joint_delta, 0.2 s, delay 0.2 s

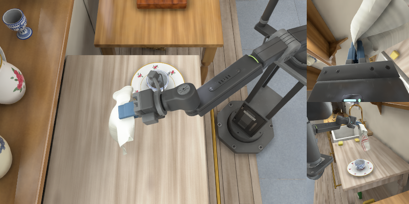R joints 10 55 43 -65 29 -18, 730 -231 307, 74 -58 -34, -27 21 -94, 3. Camera 862 46 1039, -27 -30 -92, -72 70 -2

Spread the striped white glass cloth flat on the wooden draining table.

R509524458480482508497
